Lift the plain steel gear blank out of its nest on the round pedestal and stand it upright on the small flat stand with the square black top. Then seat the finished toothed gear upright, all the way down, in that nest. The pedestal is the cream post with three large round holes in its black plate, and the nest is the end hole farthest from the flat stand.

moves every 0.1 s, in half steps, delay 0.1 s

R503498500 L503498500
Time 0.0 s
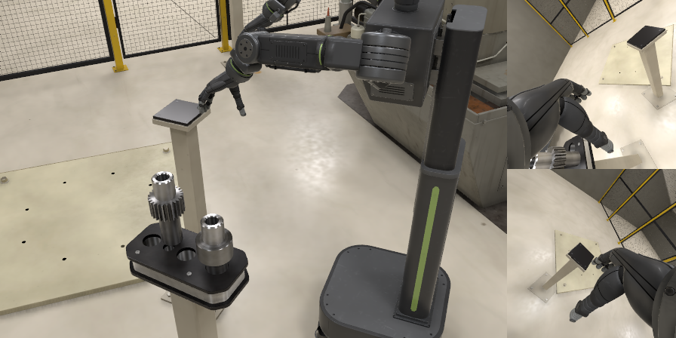C536 R492658623500600500408500538080t513490603i518589604m503590605r489590602l476588586e552604680 L473660533500600500592500461081t513510603i518411604m503410605r489410602l476412586e556608481

hold
Li501500500r500509501l500502501
Lm501500500r500536496l502520506
L504498502i502500500m502500500r502554473l505545497
Lr502544457l506551473
Lr502520462l503532461
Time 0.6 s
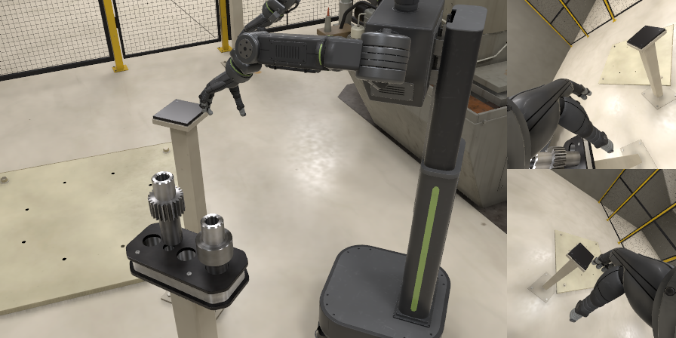C536 R492658623500600500408500538080t513490603i518589604m503590605r489590602l476588586e552604680 L473660533500600500592500461081t513510603i519411604m504410605r489447596l478435591e556608481

Ll502510471
Ll500500486
R504500502 Lr500499496
L504498499l500500497
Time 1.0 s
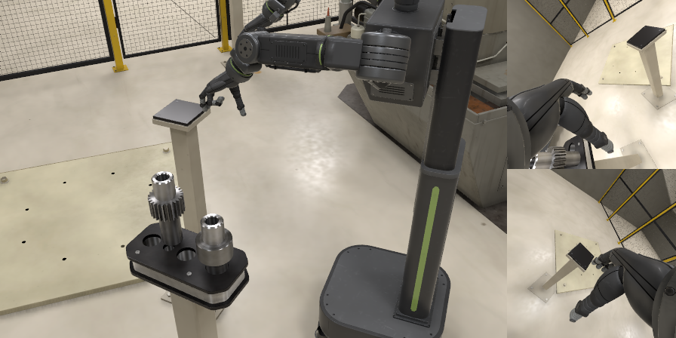C536 R492658623500600500408500538080t513490603i518589604m503590605r489590602l476588586e552604680 L473660533500600500592500461081t513511603i520411604m505410605r491467559l482467553e556608481

R505500506e504492499 L505498496501498502500r500500498
R504502509e510486500 L506498491503494500500r500500499
R507504512500498500500e512484503 L509498486504492502500
R509506518e515486507 L510498480506488501500
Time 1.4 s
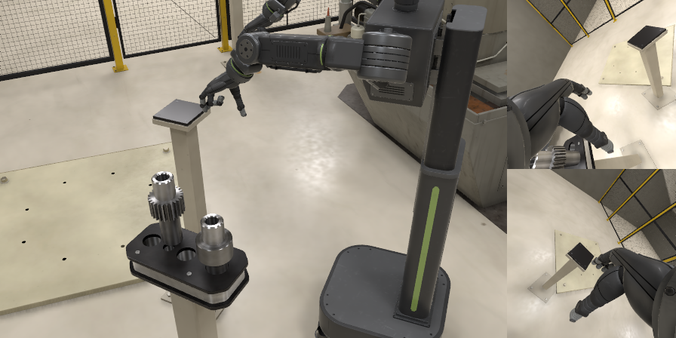C536 R492658624500600500408500538080t513490603i518589604m503590605r489590602l476588586e553603680 L473660533500600500593500462081t513511603i520411604m505410605r491466556l482467550e557608481

R509504523500496500500e516486511 L511498474507486500500
R510506527e519484513 L512498469508482501500
R508506531500496500500e518494521 L513496463511480502500
R510506537500496500500e517504530 L515498457511476502500
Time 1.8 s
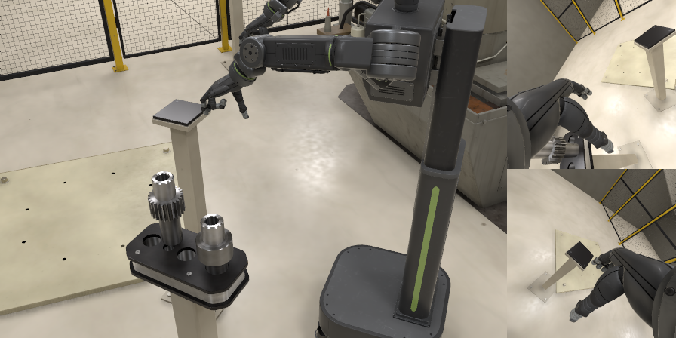C536 R493659627500600500407500537080t513490603i518589604m503590605r489590602l476588586e555600682 L474660528499600505595502470081t513511603i520411604m505410605r491466556l482467550e561607481

R512506543500496500500 L516498451513474501500
R511508549500496500500 L517500445514470502500
R511512552500494500500 L516502441516470501500
R511512552 L517502438516468501500
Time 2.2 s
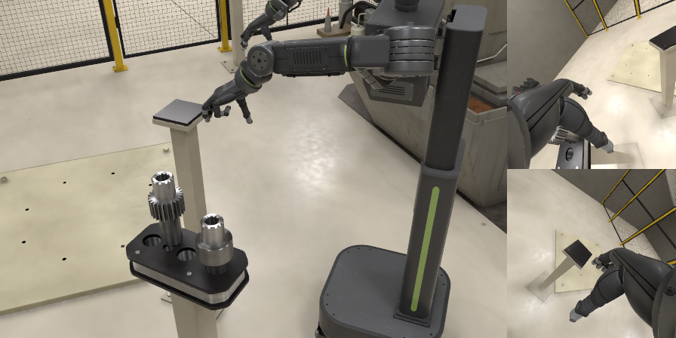C536 R495661634500600500406500535080t513490603i518589604m503590605r489590602l476588586e559601688 L476660521497599512599505484081t513511603i520411604m505410605r491466556l482467550e569605481

R514512549500494500500 L515500437516468501500
R515512551500494500500 L515500437516468501500
R515512551500494500500 L515500439516468501500
R515512551500494500500 L513502441516468501500
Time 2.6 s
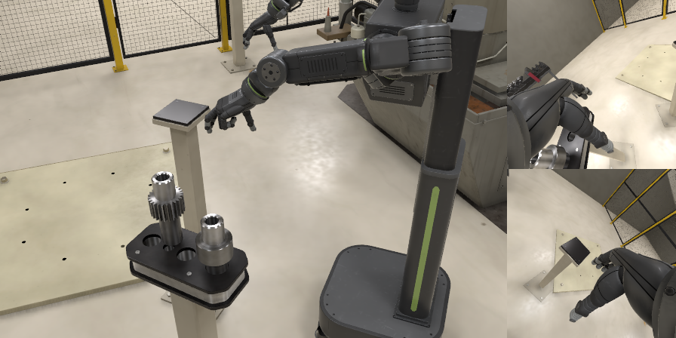C536 R496663642500600500405500531080t513490603i518589604m503590605r489590602l476588586e564604695 L478660510494598521600506504081t513511603i520411604m505410605r491466556l482467550e576605482

R514512549500494500500 L513502441516468501500
R513512548 L511502437514468502500
R513512548500494500500 L511502437516468501500
R513512548 L513502436516468501500
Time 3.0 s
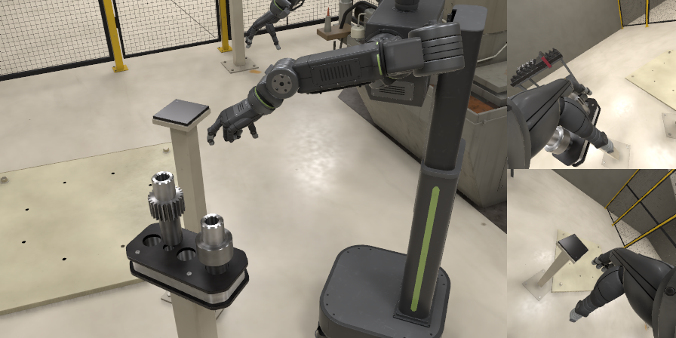C536 R498665651500600500404500528080t513490603i518589604m503590605r489590602l476588586e569607702 L480661500488595529597505523081t513511603i520411604m505410605r491466556l482467550e581605482

R514510549501494502500 L511504434516468501500
R514510549500494500500 L511504434516468501500
R514512549500494500500 L507504432514468502500
R513512548500494500500e535512524 L506504434515468504500
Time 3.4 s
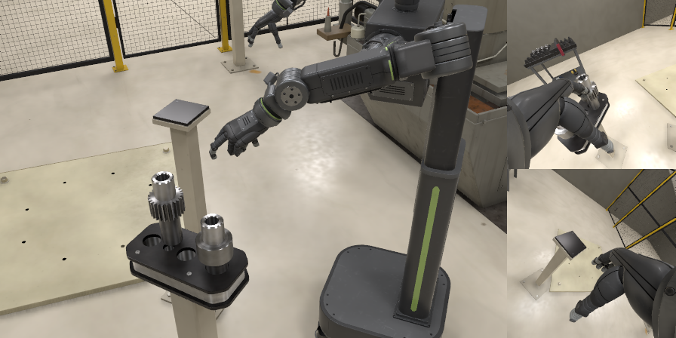C536 R500667659500600500403500525080t513490603i518589604m503590605r489590602l476588586e575610708 L481662489482592535591503541081t513511603i520411604m505410605r491466556l482467550e584606482

R511510549 L504506435512468506500
R511508549500494500500 L504510435512466509500
R514508552 L506514431510466510500
R514510552500494500500 L506516431511468512500
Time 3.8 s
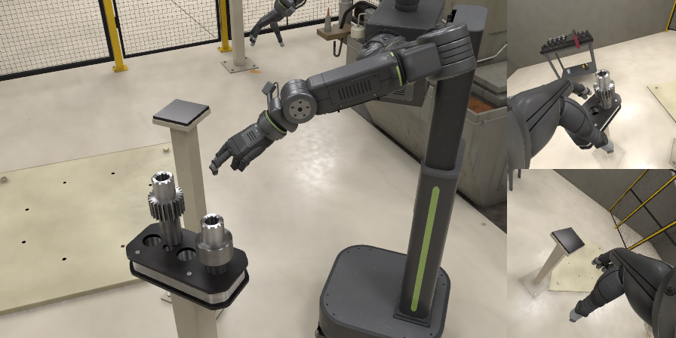C536 R502669667500600500402500521080t513490603i518589604m503590605r489590602l476588586e581612712 L481663477472588538582501557081t513511603i520411604m505410605r491466556l482467550e585607482

R515510551500494500500 L505518429511468512500
R514510549500494500500 L505520429509468513500
R512512546500494500500 L505520429508468511500
R510512544 L506518434508470511500
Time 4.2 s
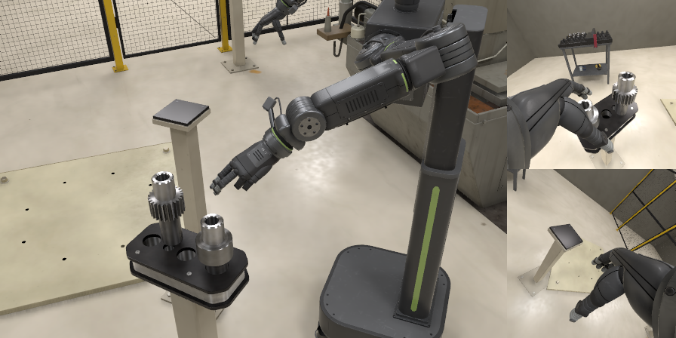C536 R504671675500600500402500518080t513490603i518589604m503590605r489590602l476588586e587616716 L481666465459583538570502572081t513511603i520411604m505410605r491466556l482467550e585607482

R512510541501496502500 L505516439508472511500
R513508538501496502500 L502514446507476510500
R509508533 L500512453506478508500
R507506527500496500500 L498512460505482506500
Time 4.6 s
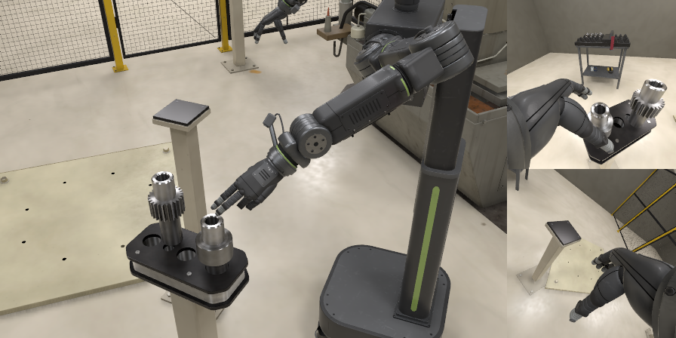C536 R505673682499600500401499515080t513490603i518589604m503590605r489590602l476588586e592619718 L481669455448578535557501582081t513511603i520411604m505410605r491466556l482467550e582607482

R505506524 L497510465504484505500
R504504519 L498508474504488505500
R503504515 L500506480502492503500
R504502509 L503502488501494502500
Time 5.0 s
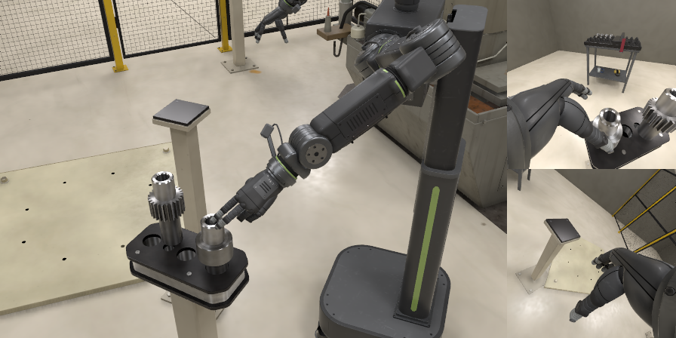C536 R505674687500600500401500513080t513490603i518589604m503590605r489590602l476588586e595621719 L480671448442575532549501587081t513511603i520411604m505410605r491466556l482467550e578606482

L502500493
hold
hold
hold
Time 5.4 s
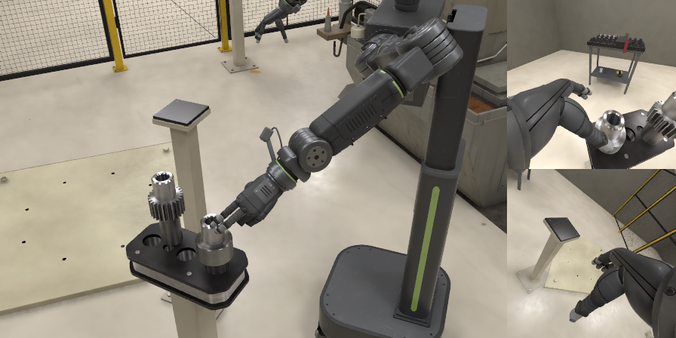C536 R506674688500600500401500514080t513490603i518589604m503590605r489590602l476588586e595621720 L480672447441575531547500588081t513511603i520411604m505410605r491466556l482467550e577606482

hold
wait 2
R506498501 L506496501
hold
L507496502
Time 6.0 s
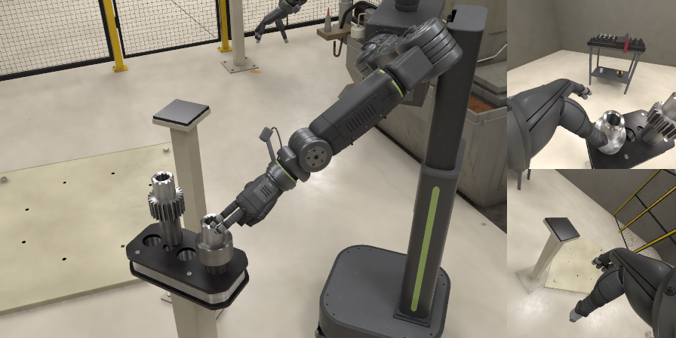C536 R506674688500600500401500514080t513490603i518589604m503590605r489590602l476588586e596621720 L479672447441575531547500589081t513511603i520411604m505410605r491466556l482467550e577605482

hold
hold
hold
L498500501t500497501i500506501m500503500
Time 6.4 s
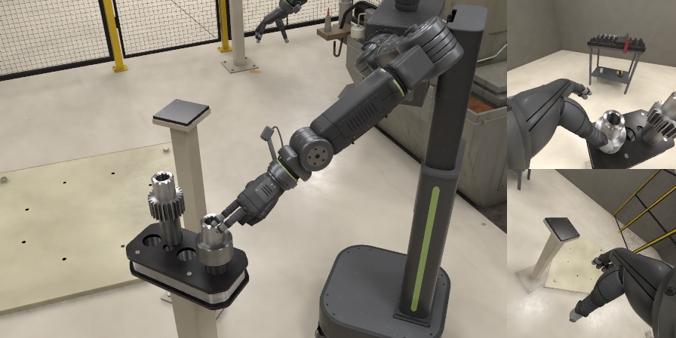C536 R506674688500600500401500514080t513490603i518589604m503590605r489590602l476588586e596621720 L480671447441575530547500589081t513511603i520411604m505410605r491466556l482467550e577605482

L497504502t500495501i500508501m500505500
L492510506m500505500
L489516508t500495500m500505500
L487522509t500496501i500501500m500502500
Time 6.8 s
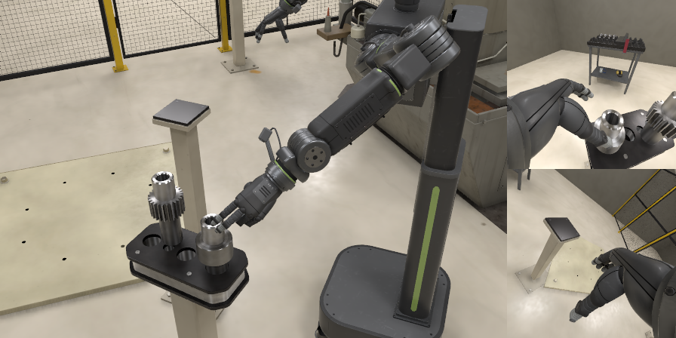C536 R506674688500600500401500514080t513490603i518589604m503590605r489590602l476588586e596621720 L479673447441575531547500588076t513506604i520419605m505415605r491466556l482467550e576605482

L486524511501500502500t500487502i500506501m500506501r500500498l501500498
L486526511t500497500i500501500m500501500r501500500l501500500
L486528511t500491500i500504500m500504500r500500499l500500499
L484528509t500505499i500497500m500499500r500500501l500500501
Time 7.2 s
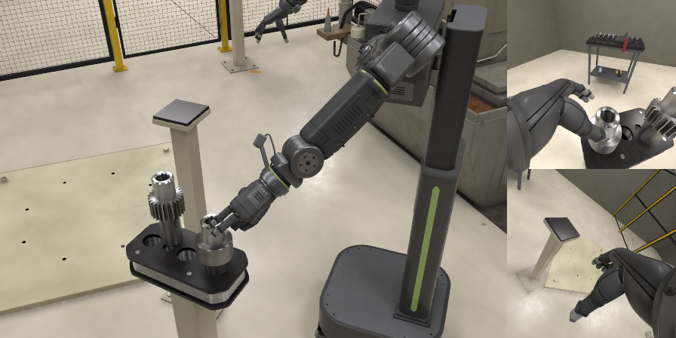C536 R506674688500600500401500513080t513490603i518589604m503590605r489590602l476588586e596621720 L476677449441574531547500588064t513497605i520422606m505420606r492466555l482467549e569603483

L484526509i500497500
L484524509m500499500
L484526509
L486524511
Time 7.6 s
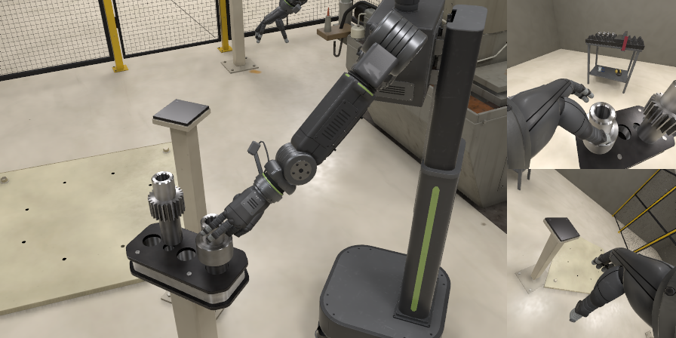C536 R506674688500600500401500514080t513490603i518589604m503590605r489590602l476588586e596621720 L473682450441574531547500588069t513501605i520420606m505419606r492466556l482467550e561602484

L487522509
L492516509
L495510506
R504498502
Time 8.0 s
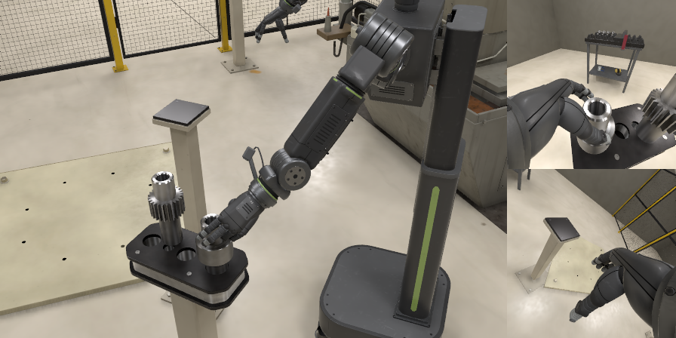C536 R506674688500600500401500514080t513490603i518589604m503590605r489590602l476588586e596621720 L470686452441574531547500588070t513502605i520419606m505419606r492466556l482467550e555603484

L501502502
hold
hold
hold
Lt500499500i500501500m500502500
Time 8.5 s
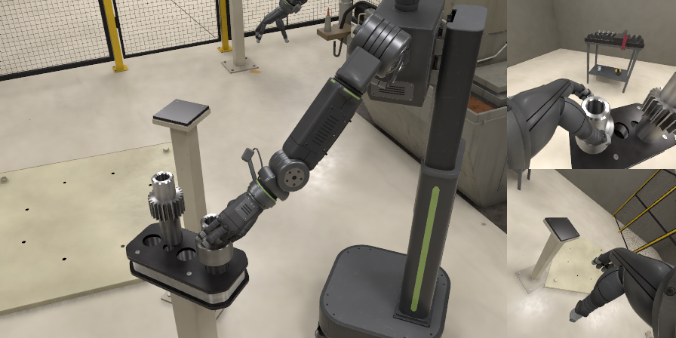C536 R506674688500600500401500514080t513490603i518589604m503590605r489590602l476588586e596621720 L470686452441574531547500588070t513502605i520419606m505420606r492466556l482467550e554603484

Lt500496500i500504500m500505500
hold
Lt500497500i500503500m500505500
Lt500497500i500503500m500505500
Lt500497500i500503500m500505500
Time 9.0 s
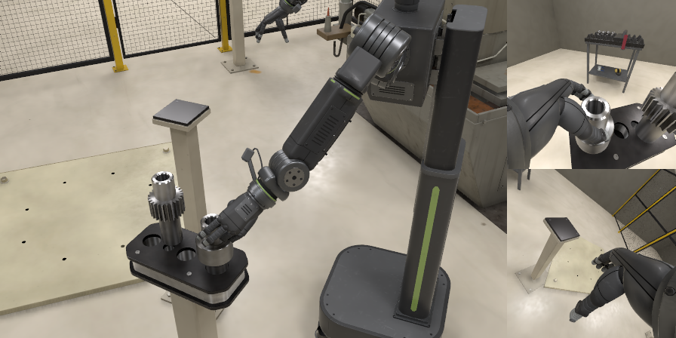C536 R506674688500600500401500514080t513490603i518589604m503590605r489590602l476588586e596621720 L470686452441574531547500588061t513498605i520424606m505425606r492466556l482467550e554603484

Lt500497500i500503500m500505500
Lt500497500i500503500m500505500
Lt500497500i500503500m500505500
Lt500497500i500504500m500505500
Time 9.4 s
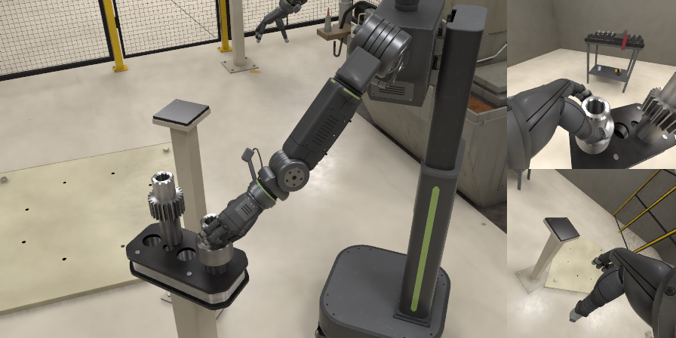C536 R506674688500600500401500514080t513490603i518589604m503590605r489590602l476588586e596621720 L470686452441574531547500588052t513494605i520427606m505432606r492466556l482467550e554603484

Lt500497500i500504500m500501500
Lt500496500i500504500
Li500504500
Lt500496500i500505500
Lt500501500i500505500
Lt500494499i500503499m500504499
Lt501479496i499509498m500511497r500500498l500500498
Lt503466491i499516497m500517495
Lt503463489i498518496m500518494r500500497l501500498
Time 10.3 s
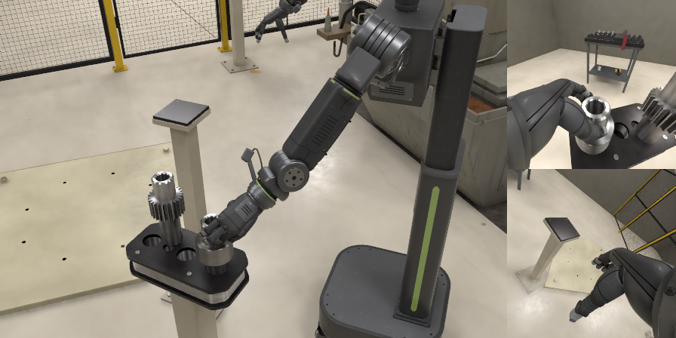C536 R506674688500600500401500514080t513490603i518589604m503590605r489590602l476588586e596621720 L470687452441574531547500588043t513489604i520435605m505434605r492466555l482467550e554603484

Lt503463488i498520496m499520494l501499498
Li498520495r500500498
Lt503463487r500500498l500500498
Lr500500498l500500498
hold
Lr500500498l500500498
L504496502
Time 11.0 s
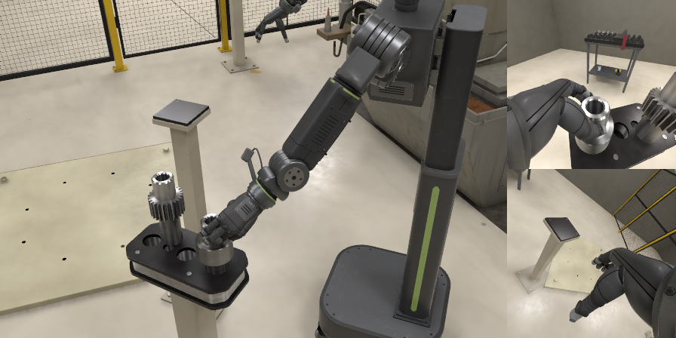C536 R506674688500600500401500514080t513490603i518589604m503590605r489590602l476588586e596621720 L470686452441574531547500588041t513488604i520435605m505434605r492466550l482467545e554603484

L504494502
L503490500r500499498l500499499
L503484500
L503478500
L504472502
L504466502
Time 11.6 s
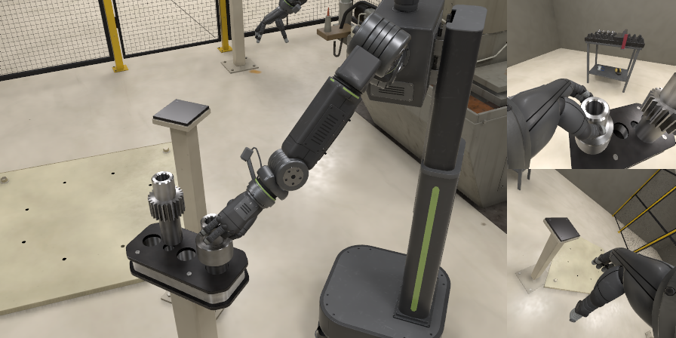C536 R506674687500600500401500513080t513490603i518589604m503590605r489590602l476588586e596621720 L469686452441575531547500589041t511488604i520436605m504434605r492466548l482466543e554603485

L505464504t508462487m501520493r499499499l500499499
L507466502
L507468502t511462487
L506470501t508463488r500499500
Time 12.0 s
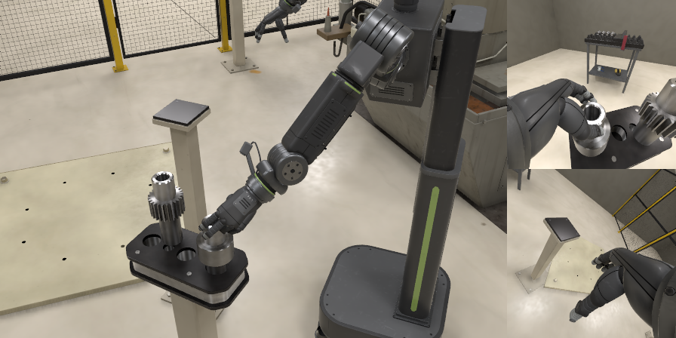C536 R506674688500600500401500513080t513490603i518589604m503590605r489590602l476588586e596621720 L469683452441575531547500588040t508488604i520438605m504434606r491465547l482465543e556601485

L508478501
L510492500t500473488i499511497m499524492
Lt501489495i499510498m499518494
L507504502t501492497i499511497
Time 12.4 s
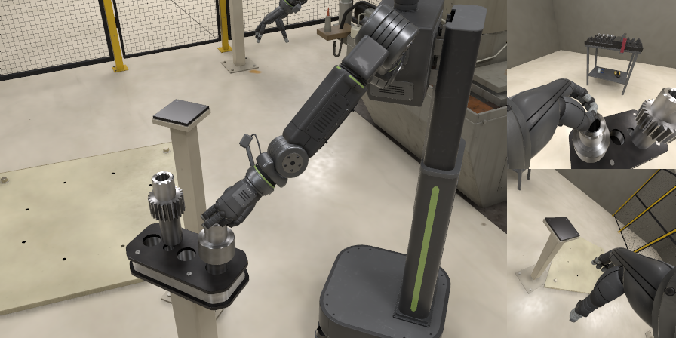C536 R506674688500600500401500513080t513490603i518589604m503590605r489590602l476588586e596621720 L469678452440574531547501589000t515457596i519451602m506445603r491464547l482465542e558600486

R502500503 Lt501492496
hold
hold
L504496502500500500500
